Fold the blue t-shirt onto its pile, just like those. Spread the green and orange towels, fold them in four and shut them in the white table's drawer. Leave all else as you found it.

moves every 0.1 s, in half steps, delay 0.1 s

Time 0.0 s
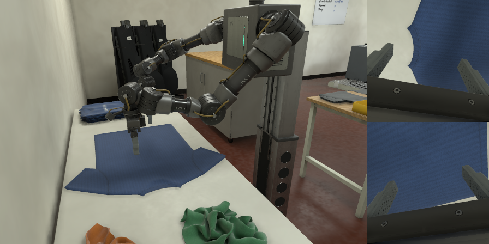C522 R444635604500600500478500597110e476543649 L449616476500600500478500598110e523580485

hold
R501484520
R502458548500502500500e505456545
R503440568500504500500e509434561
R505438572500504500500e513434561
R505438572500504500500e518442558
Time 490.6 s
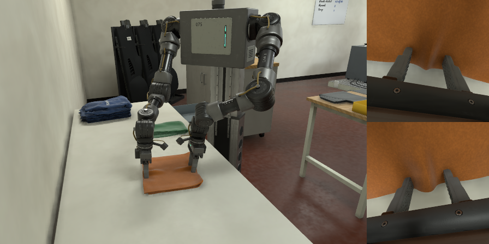C522 R453661497495600499518500402052e466586572 L504661508482598497482500598047e571569490

hold
hold
hold
R498504501501500502494 L500504500500500500494
hold
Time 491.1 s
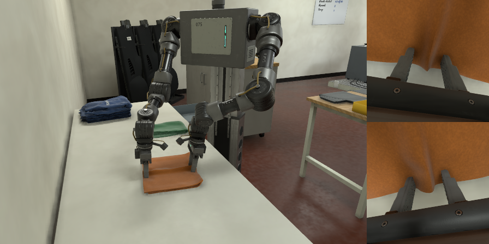C522 R453661497495600499518500402045e466586571 L504661508483598497482500598046e571569490

hold
hold
R499504503500500500494 L502504499500500500493
hold
hold
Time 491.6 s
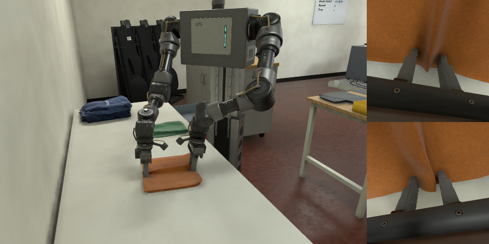C522 R453661497495600499518500402033e466586572 L504661507482598497482500598034e571569490

R500506500
R500506500500498500494 L503504501499500498494
hold
R499506503500500500500
L500506500502500499500
R498504501500500500493 L500506500502500499493
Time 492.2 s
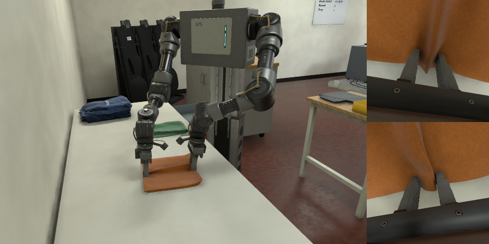C522 R453661497495600499519500402028e466586572 L505661508483598496482500598029e571569490

hold
R498506501 L502506499
hold
R498506501502500499494 L502506499500500500493
hold
R498506501500500500491
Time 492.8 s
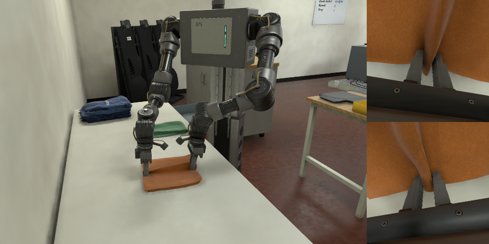C522 R453661497495600499519500402018e466586572 L504660508483598497481500598017e571569490

R498506501501500502491
R498506501501500502496 L502506499499500498493
hold
R498506501500500500495
hold
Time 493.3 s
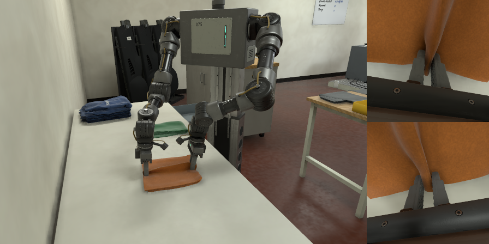C522 R453661497495600499519500402015e466586572 L504660508483598496481500598012e571569490

R498506501500500500490 L502506499502500499494
L502506499502500499494
R498506501502500499493
hold
R498506501501500502493 L502508499499500498495
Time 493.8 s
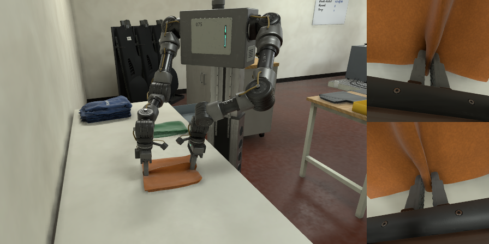C522 R453661497496600499518500402013e466586572 L504660508482598497481500598010e571569490

hold
hold
hold
R499488503500500500500 L504488498499502498500e497490490
R500468504497502499500 L503470496497502499500e496482484
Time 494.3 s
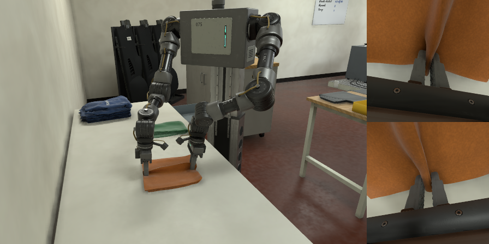C522 R453660497495600499518500402013e466586572 L504660508483598497481500598010e571569490

R499456503 L502458495496502500500
R501452502497502499500 L503454496495502498500
R504452503497502499500 L504452498
R502452504496502500500 L502454499497502499500
R498454501496502500500 L501456497495504498500
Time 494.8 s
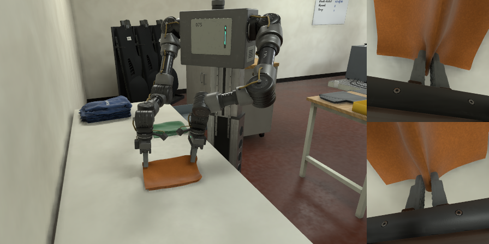C522 R453649498496600496516496401012e468590576 L505649507483598494483503599010e571564486

R498458501497504499500 L499454494
R498458501497502499500 L500454496496502500500e484462481
R498458501496504500500 L502458495495504498500e479450477
R500466504490510498500 L503468487490510498500e477450481
R503478510486516498500 L503478480484518499500e480454483
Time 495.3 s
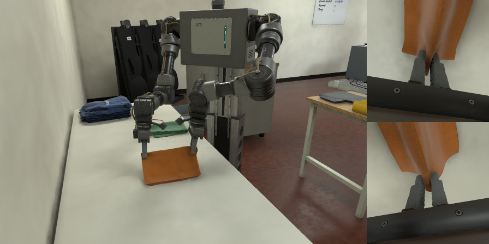C522 R453637498496600491513492401012e470591578 L505638505483598490487508599009e568556482

R503484514483518497500 L503482476479522499500e488466486
R500482513481520498500 L504482473479522499500e493476490
R500482513480520497500 L505482475479520499500e498484492
R502484513480520497495 L506482472479520499500e500482491
R502484513480520497495 L506482472479522499500
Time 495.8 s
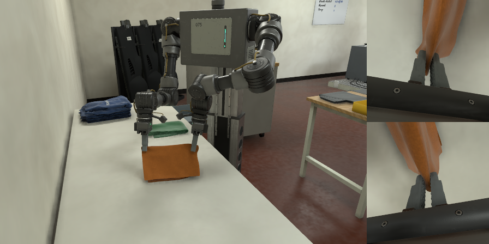C522 R454632502496597476496475403010e475596587 L506633499481595477504524597009e565548479

R500484513481520498495 L503482471480522501500
R504482512484518499500 L501480475483522502500
R505480511485518501500 L501478475484520504500
R506480512486518503500 L499478476485520505500
R506480512486518503500 L497480477487520505500
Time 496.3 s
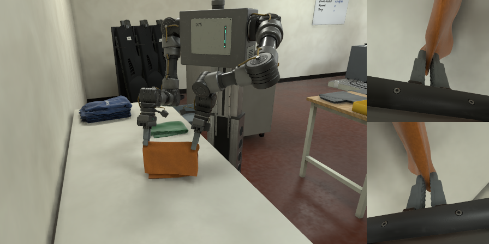C522 R455628504492593463480462410010e477600596 L506628492474591467520538590009e567543476

R506478512485518501500 L498480479487520505500
R506478512485518501500 L498478479485520505500e535496489
R508480512486518503500 L498478479485520505500
R508478512486518503500 L497480477487520505500
R506478512485518501500 L497478477487522505500
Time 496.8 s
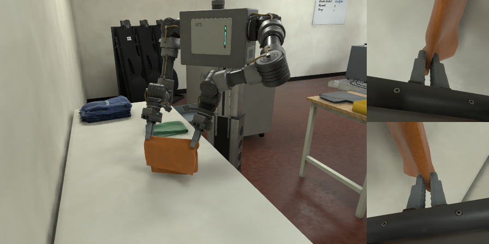C522 R457622508482586452466449421010e468602606 L506622486463585461534551579009e575541473

R504482512487516500500 L496480479487520505500
R502490508492510502500 L499486485490512503500
hold
R496500502500502500500 L502498499498502501500
L502500499
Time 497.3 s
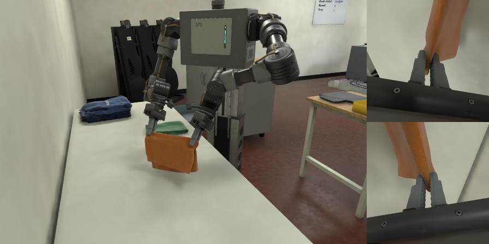C522 R458618509478582447459443429010e452599610 L505619483457581460541557571009e582538471

hold
hold
hold
hold
hold
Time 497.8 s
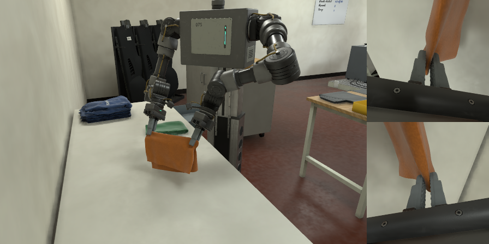C522 R459618509478582447459443429010e453599610 L505619483457581460541557571009e582539471

hold
hold
hold
hold
hold
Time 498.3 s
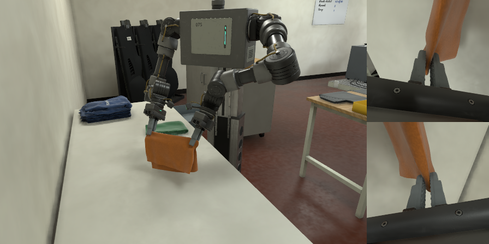C522 R459618509478582447459443429010e453599610 L505619483457581460541557571009e582539471

hold
hold
hold
hold
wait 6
R499508507497510495500 L495490489495510491500
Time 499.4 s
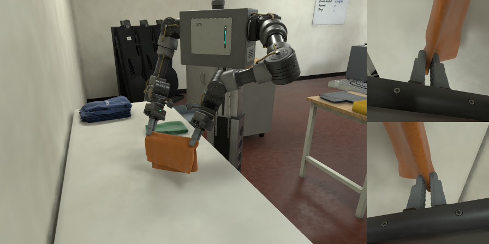C522 R459618509478582447459443429010e453599610 L505619483457581460541557571009e582539471

R505514513494522488500 L486478478492522484500
R508516516493528481500 L479472472491528482500
R509512513493528481500 L479472472491528482500
R513510512493528481500 L478472475490526480500
R512508510491526482500 L477472476490526480500
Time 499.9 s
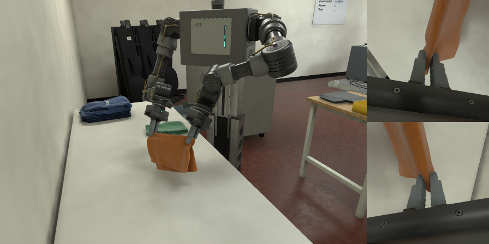C522 R461621512478582446441445441010e449598612 L501614478459583463559555559009e578531470

R513510509491526482500 L475472477490526480500e459454503
R515512508491526482500 L474472480490526480500
R515510503491526482500 L474470480489526479500
R517512503490524480500 L473470482488524481500
R518510500490524480500e499498494 L474470484488524481500
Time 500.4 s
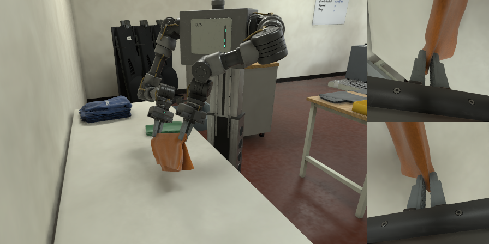C522 R465623514479580444421452462009e444596612 L494607472466587464579547538009e568521470

R521510501488524481500e497496490 L473472487486524480500
R520510499487524484500e489492483 L472472489486524480500
R517510498487522484500e487492484 L470472490486522482500
R517510494486522482500e492494484 L471472492485522483500
R516510492485522483500e498496483 L472472494483522484500
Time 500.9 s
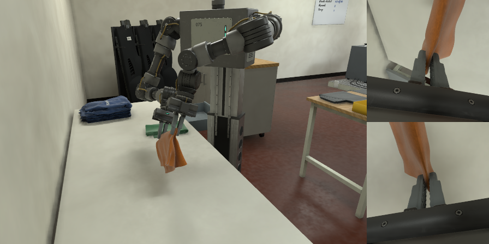C522 R470625513480577439408464484008e442594609 L487600469472588461592536515009e557512474

R517510489486522485500e508500485 L473472496483520484500
R519508488484520486500e517504489 L474472498483518484500
R518508486484518486500e521508494 L475474499481518485500
R515508486482518487500 L476474501479520486500
R513508482482518487500 L477474503479518486500
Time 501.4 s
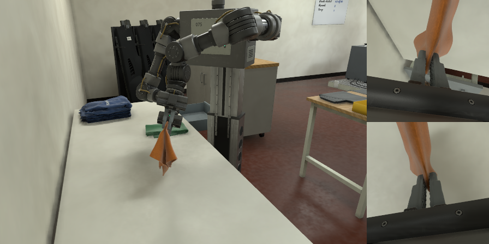C522 R475627510479570432403477506008e445595606 L480593468477585452597523494009e545506480

R515508481480518488500 L478474505480516488500
R513508482481516489500 L479476508478516489500
R511506481480516492500 L481476507478516491500
R510506479480514492500 L482476509478516491500e462474535
R509506478478514493500 L483478511478514491500e459464543
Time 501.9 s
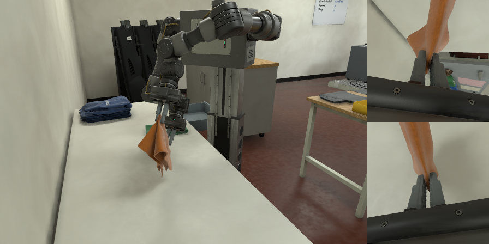C522 R478628504475560424403490523008e453598605 L474587469478577440597510477009e535502487

R506504477478514493500 L483478511478512493500
R505504479479512495500 L488480511479512495500
R504504487 L494486505486508498500
R504504494496502500500
hold
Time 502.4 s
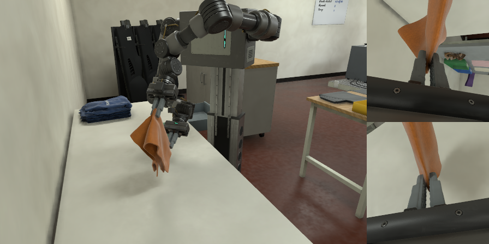C522 R480628499470547417406500534008e460600604 L470582472474567430594500466009e527497495

L500498500
R499504503
hold
hold
hold
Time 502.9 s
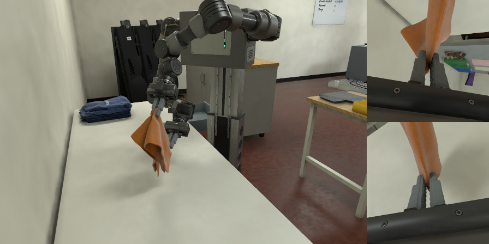C522 R480628498470547417406500534008e460600604 L470582472474567430594500466009e527497495

hold
hold
hold
hold
hold
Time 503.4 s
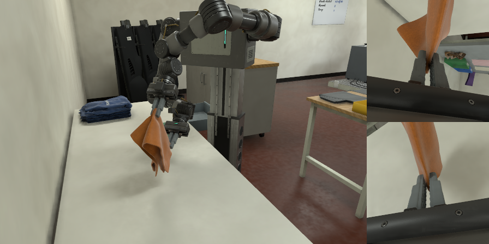C522 R480628498470547417406500534008e460600604 L470582472474567430594501466009e527497495

hold
hold
hold
hold
hold
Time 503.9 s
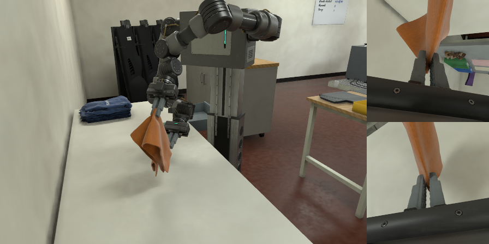C522 R480628498470547417406500534008e460600604 L470582472474567430594501466009e527497495

hold
hold
hold
hold
hold
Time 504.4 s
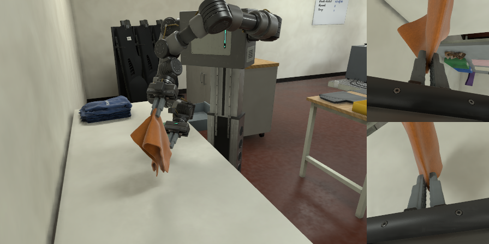C522 R480628498470547417406500534008e460600604 L470582472474567430594501466009e527497495

R501504502502500499526
hold
hold
hold
hold
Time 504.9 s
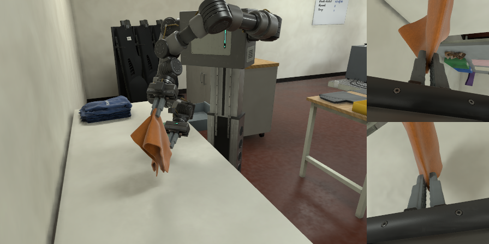C522 R480628498470547417406501534008e460600604 L470582472474567430594501466009e527497495

hold
R498502501
hold
hold
hold
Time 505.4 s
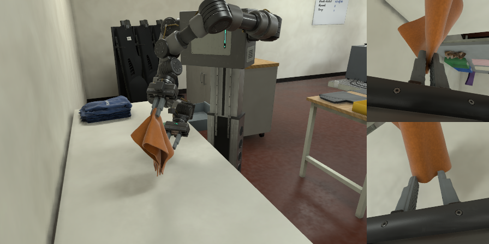C522 R480629499470547417406500534034e460600604 L470582472474567430594500466009e527497495

hold
hold
hold
hold
hold
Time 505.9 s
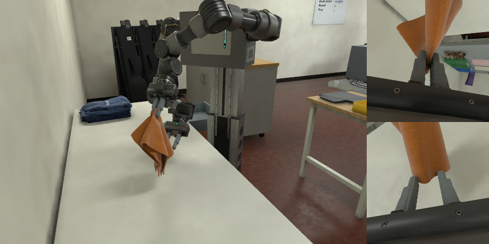C522 R480629499470547417406500534034e460600604 L470582472474567430594500466009e527497495

hold
hold
hold
hold
hold
